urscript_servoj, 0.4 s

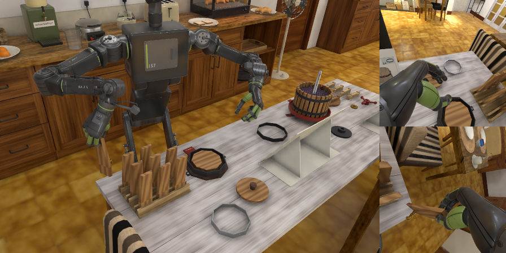R joints 71 62 -69 112 61 -116 82, 403 -359 1000, -43 -4 -90, 64 -73 -26, 7, tips 17 37 125, 22 60 122, 4 58 119, -10 40 66, -21 39 60. L joints 26 63 -21 116 75 -56 59, 478 222 1031, 1 -70 -71, -98 -13 12, 34, tips 15 -22 124, 24 -71 126, 7 -72 125, -10 -40 66, -21 -39 60. Torso joints 465. Base. Camera 1362 -444 1679, -75 36 -55, 41 91 4
servoj([1.2393, 1.0788, -1.2020, 1.9616, 1.0617, -2.0177, 1.4226]) # right
rq_move(237) # right
set_thumb([0.017, 0.037, 0.125]) # right
set_index([0.022, 0.060, 0.122]) # right
set_middle([0.004, 0.058, 0.119]) # right
set_ring([-0.010, 0.040, 0.066]) # right
set_little([-0.021, 0.039, 0.060]) # right
servoj([0.4557, 1.1005, -0.3752, 2.0217, 1.3099, -0.9766, 1.0291]) # left
rq_move(164) # left
set_thumb([0.015, -0.022, 0.124]) # left
set_index([0.024, -0.071, 0.126]) # left
set_middle([0.007, -0.072, 0.125]) # left
set_ring([-0.010, -0.040, 0.066]) # left
set_little([-0.021, -0.039, 0.060]) # left
set_torso([0.465])
set_base([0.000, 0.000, 0.0000])

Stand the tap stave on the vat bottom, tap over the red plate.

servoj([1.4269, 0.8896, -1.4456, 2.1049, 1.1938, -2.0089, 1.6401]) # right
rq_move(254) # right
set_thumb([0.018, 0.058, 0.117]) # right
set_index([0.021, 0.051, 0.119]) # right
set_middle([0.004, 0.052, 0.117]) # right
set_ring([-0.010, 0.040, 0.067]) # right
set_little([-0.021, 0.039, 0.059]) # right
servoj([0.4541, 1.1012, -0.3746, 2.0225, 1.3100, -0.9754, 1.0295]) # left
set_index([0.023, -0.071, 0.125]) # left
set_ring([-0.010, -0.040, 0.067]) # left
set_base([0.000, 0.000, -0.0002])
